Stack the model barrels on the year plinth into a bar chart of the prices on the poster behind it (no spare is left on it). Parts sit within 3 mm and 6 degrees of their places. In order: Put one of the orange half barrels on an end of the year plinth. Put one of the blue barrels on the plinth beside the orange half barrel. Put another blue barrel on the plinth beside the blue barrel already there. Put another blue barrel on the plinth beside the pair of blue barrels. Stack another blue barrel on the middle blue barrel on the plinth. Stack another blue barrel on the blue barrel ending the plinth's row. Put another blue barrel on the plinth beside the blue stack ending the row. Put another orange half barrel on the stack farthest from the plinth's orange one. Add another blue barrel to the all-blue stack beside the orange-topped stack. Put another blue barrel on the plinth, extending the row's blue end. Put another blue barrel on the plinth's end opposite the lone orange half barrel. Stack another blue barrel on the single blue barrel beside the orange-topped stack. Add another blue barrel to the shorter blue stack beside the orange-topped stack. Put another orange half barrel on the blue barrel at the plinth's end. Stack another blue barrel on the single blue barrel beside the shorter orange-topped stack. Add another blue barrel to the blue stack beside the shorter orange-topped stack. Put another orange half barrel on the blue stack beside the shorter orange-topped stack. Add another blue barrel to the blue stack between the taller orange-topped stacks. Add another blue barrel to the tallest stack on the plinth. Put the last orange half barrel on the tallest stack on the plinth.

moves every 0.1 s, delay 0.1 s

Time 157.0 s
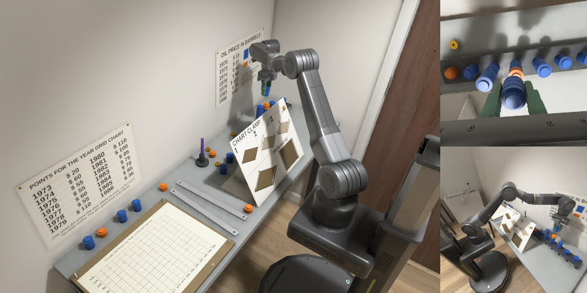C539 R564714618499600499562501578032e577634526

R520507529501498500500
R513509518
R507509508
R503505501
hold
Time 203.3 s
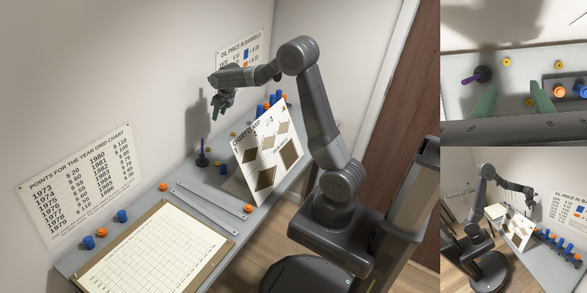C539 R501712555479596516560499580050e562608484

R464507462
R464509462
R464511462
R464512462
R465513463
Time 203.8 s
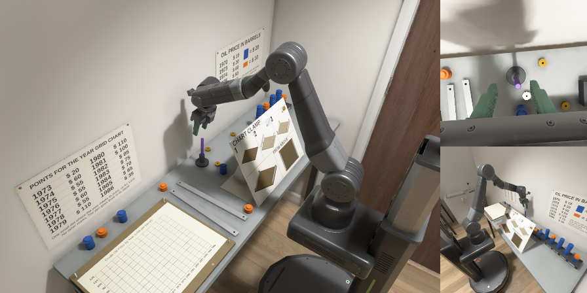C539 R481717534480597516560499580050e553610475

R465514463
R465517463
R465520464
R465523464
R466524464
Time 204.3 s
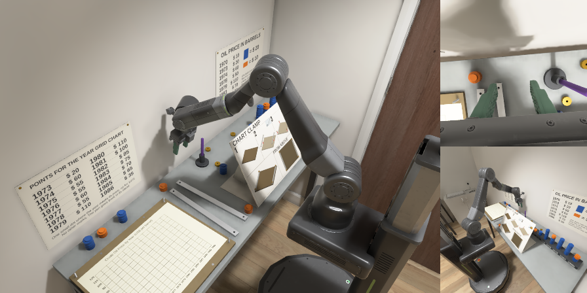C539 R461727513480597516560499580050e540617467

R468526465
R471528468
R478528474
R485525481499499501500
R492519489
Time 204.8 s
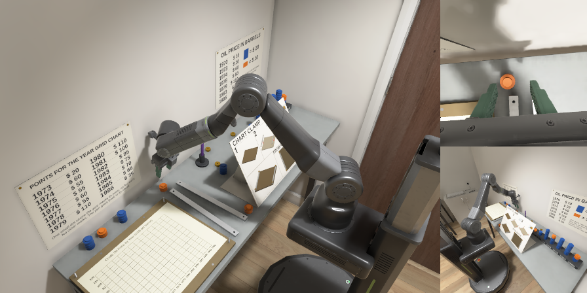C539 R446742496480597516560499580050e526628459

R497512495
R500505499
R501501500
hold
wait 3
R503499502
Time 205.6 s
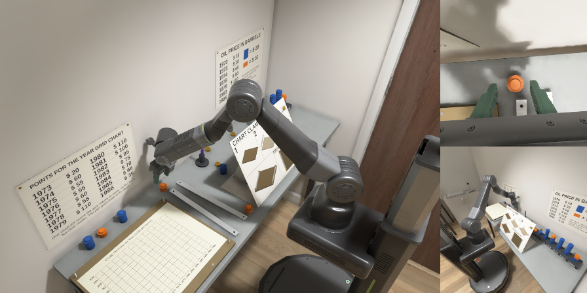C539 R444747494479597515559500581050e523632458

hold
hold
hold
R501508500500501500500
R501517500
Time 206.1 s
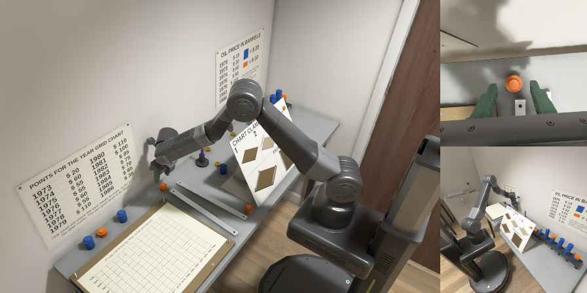C539 R444747494479596515559500580050e523632458

R501522499
R501522499
R502520499
R501515500
R502509500
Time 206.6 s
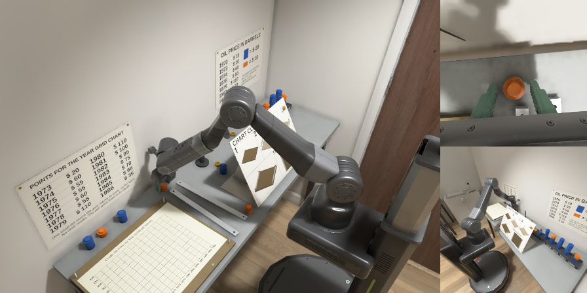C539 R444759494479597515560500580050e518638459

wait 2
R501499500500500500460
R501499500500500500460
R501499500500500500460
hold
R501499501500500500460
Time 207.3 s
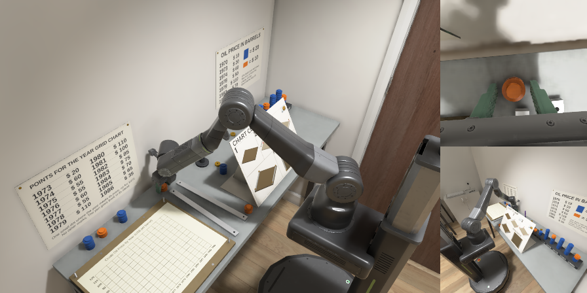C539 R445761494479597516560500580041e517640459

hold
R501499500
hold
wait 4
R502489499
R502478499500500501500
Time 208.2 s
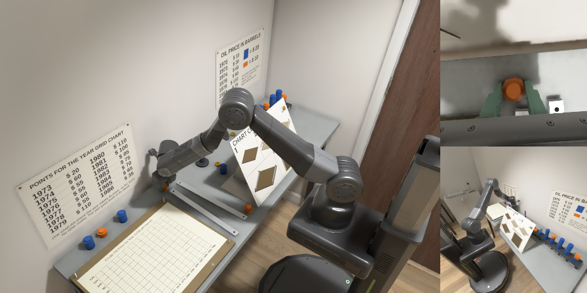C539 R445761494479597516560500580032e517640459

R505466502
R509461508
R516458517
R523459524
R528462529
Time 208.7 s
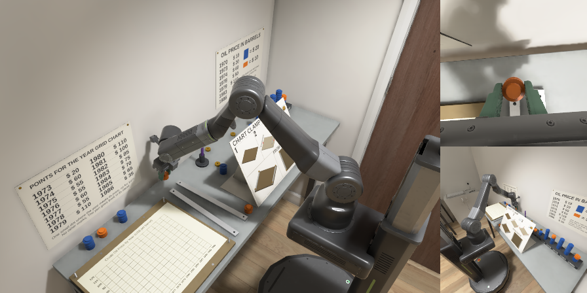C539 R448744498478596516560501580032e526628460

R532465531
R534468532
R535471533501500500500
R535475534
R536478535
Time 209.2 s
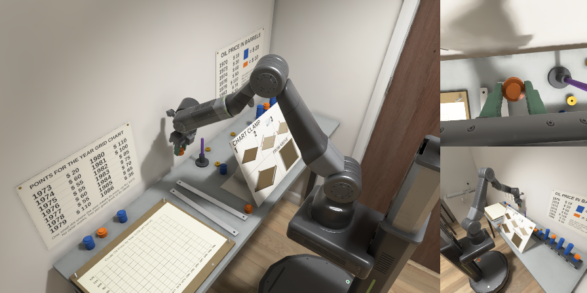C539 R465725515478596516560501580032e542615467

R537481537
R537483538
R537486537
R537487536
R537488536
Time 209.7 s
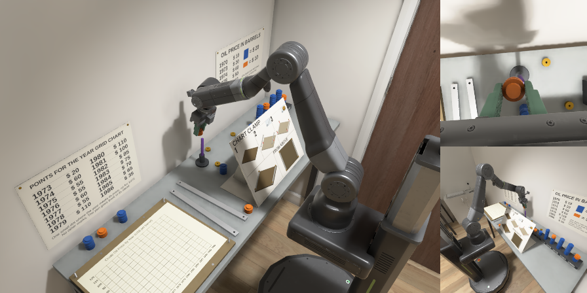C539 R484715535478596516560500580032e555609474

R537487536
R538487536
R538488536
R537490537
R537492538
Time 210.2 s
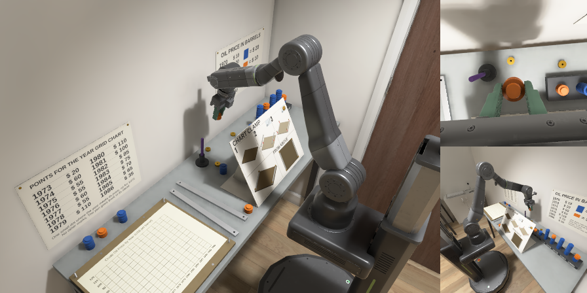C539 R504709556478596516560500580032e564607482

R538492539
R538492539
R538493537
R538495536
R537496538
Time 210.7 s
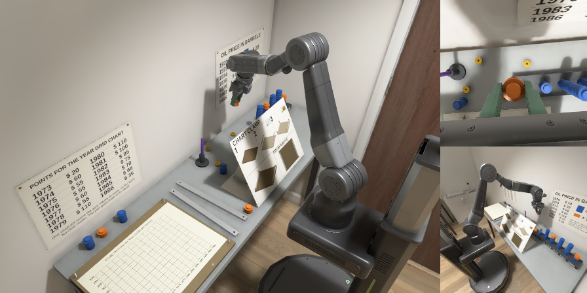C539 R524705578478596516560501580032e572609493

R537496540
R537496539
R538497535
R538497533
R538498534
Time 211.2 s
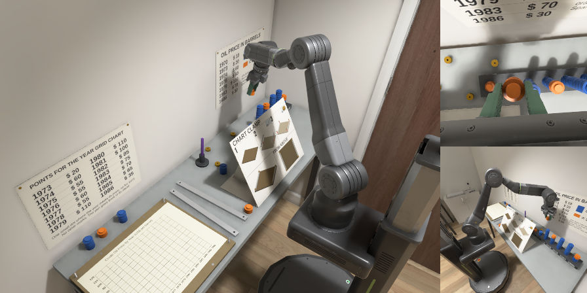C539 R544704600478596516560501580032e578614506

R540500535
R542501536
R541501537
R539501537
R536503538
